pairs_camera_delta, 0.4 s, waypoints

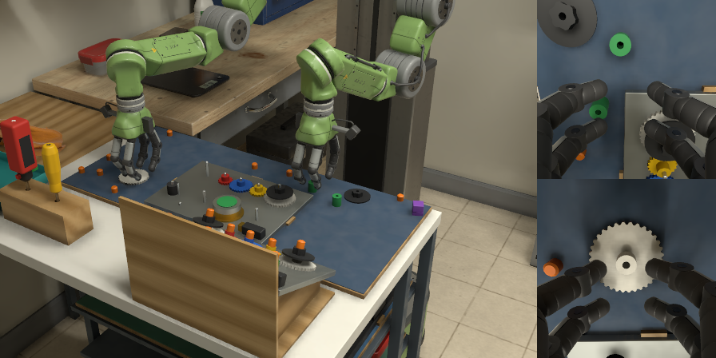R -294 -24 1539, 1 87 50, 53 -42 73, 30, tips 18 -23 146, 18 23 147, -18 23 146, -18 -23 147. L 101 -7 1445, 0 86 51, -54 43 -73, 31, tips 18 24 146, 18 -23 146, -18 -24 147, -18 24 146. Base. Camera 793, -1 -86 -50

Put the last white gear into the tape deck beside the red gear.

R: position x=+1 y=+10 z=+4 rotation rx=+0.5 ry=+0.0 rz=+0.1 grip=+1 thumb thumb_x=+0 thumb_y=+0 thumb_z=+0 index index_x=+0 index_y=+0 index_z=+0 middle middle_x=+0 middle_y=+0 middle_z=+0 ring ring_x=+0 ring_y=+0 ring_z=+0 | L: position x=+33 y=+19 z=+0 rotation rx=-0.1 ry=+0.2 rz=-0.4 grip=+1 index index_x=+0 index_y=+1 index_z=+0 middle middle_x=+0 middle_y=+0 middle_z=+0 ring ring_x=+0 ring_y=+0 ring_z=+0 | base forward=+0 left=+0 turn_left=+0.0
